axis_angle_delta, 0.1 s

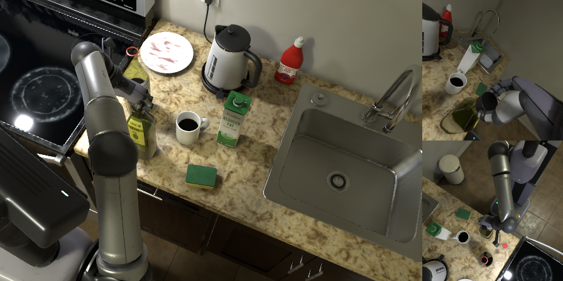R 487 21 1197, 14 0 -99, 2 -100 0, 33, tips 13 15 105, 20 61 105, 5 61 105, -8 37 46. Camera -13 -303 2091, 47 10 -88, 38 -92 9

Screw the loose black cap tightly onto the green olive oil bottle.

position: -0.1 0.0 0.2; rotation: 0.06 -0.46 0.88 4.7; gripper: 3.7; thumb: 0.0 -0.2 0.0; index: 0.0 0.3 0.0; middle: 0.0 0.3 0.0; ring: 0.0 0.0 0.0
